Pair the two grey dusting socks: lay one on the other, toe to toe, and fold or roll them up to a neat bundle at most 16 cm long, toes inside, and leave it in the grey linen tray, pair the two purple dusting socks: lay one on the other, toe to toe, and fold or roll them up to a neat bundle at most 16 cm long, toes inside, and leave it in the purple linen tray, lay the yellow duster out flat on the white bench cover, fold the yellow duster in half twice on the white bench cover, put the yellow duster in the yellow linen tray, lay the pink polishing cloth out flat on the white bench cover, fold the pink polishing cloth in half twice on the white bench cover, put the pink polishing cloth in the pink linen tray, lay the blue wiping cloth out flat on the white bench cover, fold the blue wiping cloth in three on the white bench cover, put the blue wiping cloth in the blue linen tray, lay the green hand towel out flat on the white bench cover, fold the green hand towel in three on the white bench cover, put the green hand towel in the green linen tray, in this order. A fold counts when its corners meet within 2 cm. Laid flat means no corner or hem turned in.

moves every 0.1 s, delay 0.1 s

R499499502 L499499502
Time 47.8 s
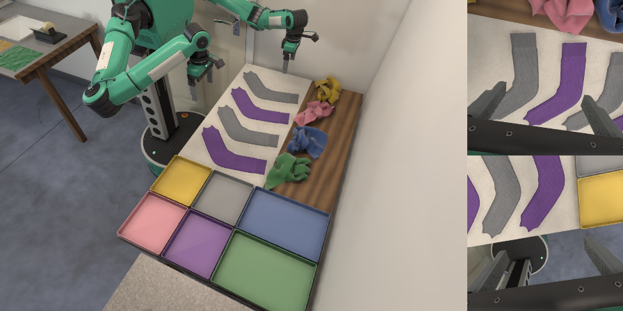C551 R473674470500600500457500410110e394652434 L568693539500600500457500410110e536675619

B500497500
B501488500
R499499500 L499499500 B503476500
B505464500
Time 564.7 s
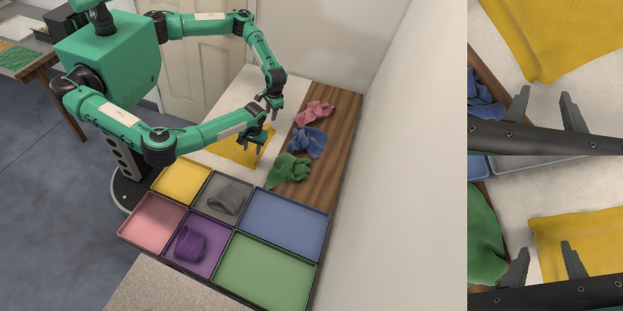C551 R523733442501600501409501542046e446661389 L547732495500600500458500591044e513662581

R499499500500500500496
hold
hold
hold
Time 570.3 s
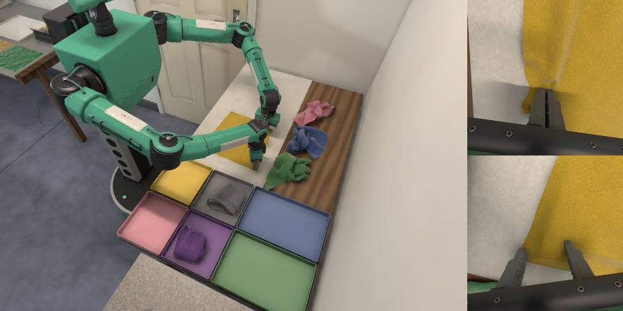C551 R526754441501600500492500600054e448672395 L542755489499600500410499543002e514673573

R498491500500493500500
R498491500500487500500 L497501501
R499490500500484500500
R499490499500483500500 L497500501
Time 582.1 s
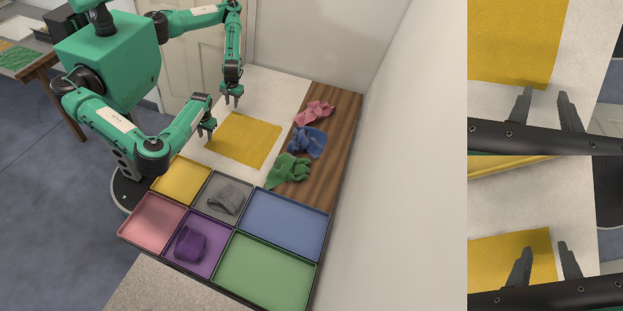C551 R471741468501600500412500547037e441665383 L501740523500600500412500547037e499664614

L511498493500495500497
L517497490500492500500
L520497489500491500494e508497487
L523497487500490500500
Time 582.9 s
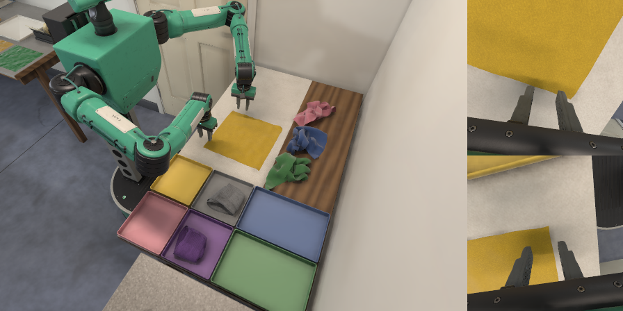C551 R471741468501600500412500547037e441664383 L518739514499600500403499523028e505664603

L535500481500485499500
L534501480500485500500e512501472
L533503480500485500497
L532503481500485499507
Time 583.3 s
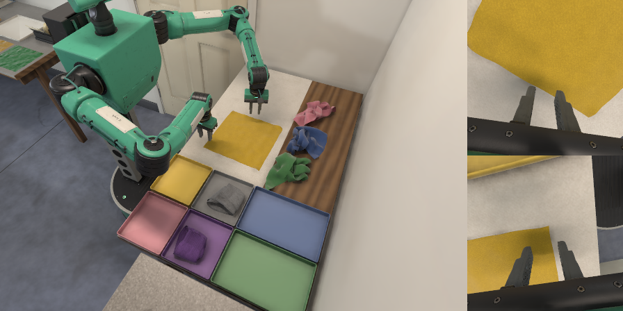C551 R471741468501600500412500547037e441664383 L532740508499600500400499504028e508665595

L531504482500486499500
L530504483500487499500
L528505484500488499496
L524505486500489499500
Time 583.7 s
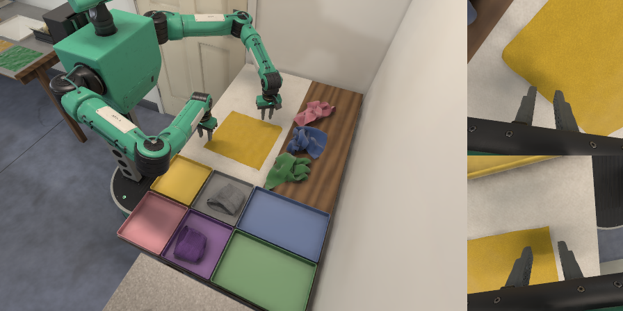C551 R471741468501600500412500547037e441664383 L547742499499600500402499481025e512668582

L520505488500490499500e505503477
L516504490500492499500e504501480
L513502492500494499500
L507501495500496499500
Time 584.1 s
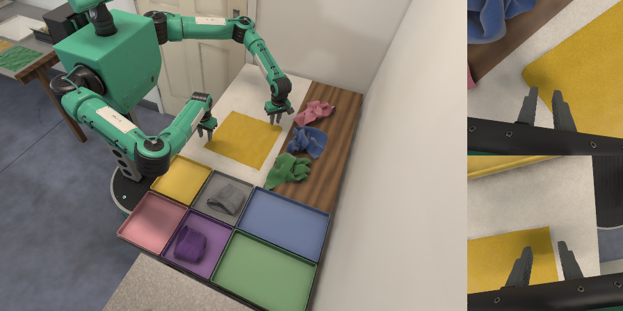C551 R471741468501600500412500547037e441664383 L554744495499600500405499470021e514668576

L501500498500498500503
L499499500
L499498500499500500496
hold
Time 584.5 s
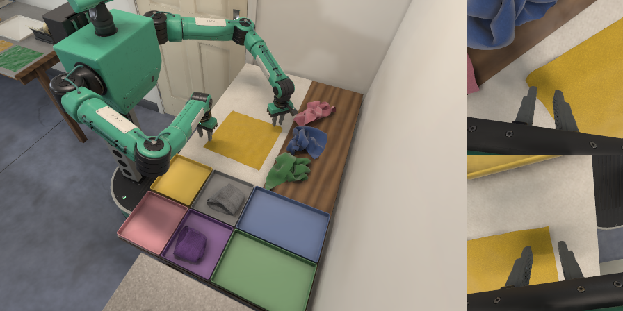C551 R471741468501600500412500547037e441664383 L557745494499600500406499466024e514669574

hold
hold
R506498497 L499499500500503499500
R513497494 L500499499500506499503
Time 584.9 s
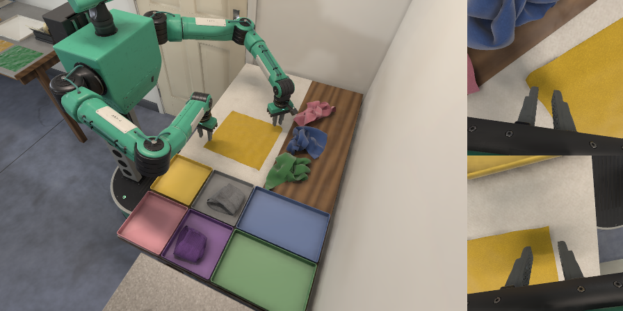C551 R471741468501600500412500547037e441664383 L557745494499600499406499466021e514669574

R518497491 L500499499501508500500
R521497488 L501499499501509500500
R525497486e500494499 L501499500500510500500
R528497484e500496500 L501500501500511500503
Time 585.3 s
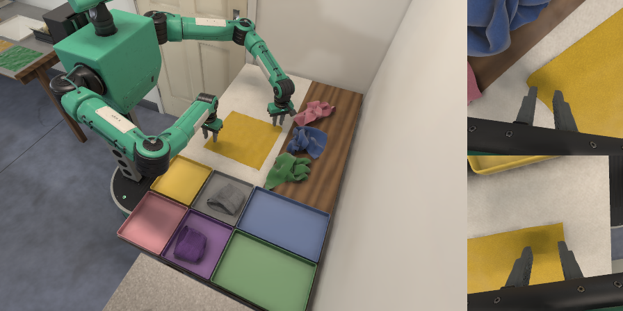C551 R478740465500600500412500547037e441664382 L557745493500600500403500476024e514669574

R532497483e501498501 L501500501500513500500
R535498482 L502500500500514500500
R537501480 L501501500500515500500
R538500479 L502499500500515500504
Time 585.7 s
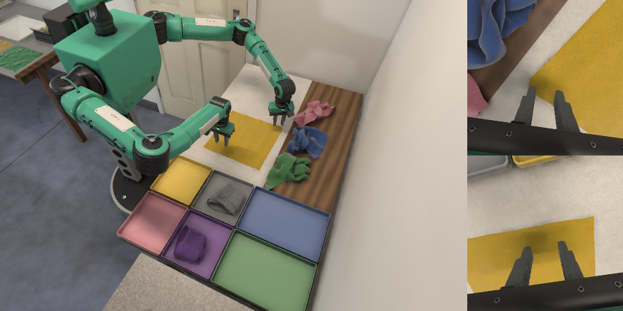C551 R494739457500600500412500547037e442662383 L558746494499600500400499497027e514669573

R537502478 L501500500500515500500
R537502478 L502499500500515500500
R535503480 L501499500500515499500e501498495
R534504481 L501499500500514499503
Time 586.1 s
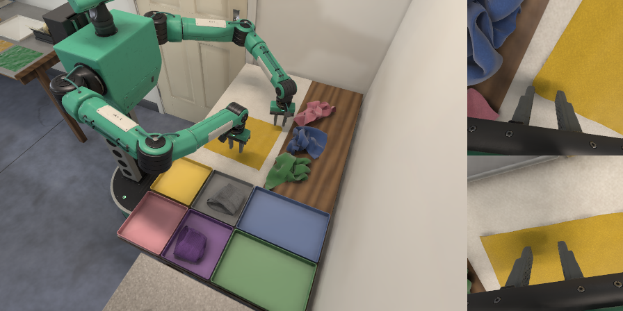C551 R508740449500600500412500547037e443663385 L559746494499600500401499516031e514670573

R531504483 L501499500500513500500
R529504485 L501499500500513500500
R525505487 L501499500500511500500
R522506488 L501499500500509500503
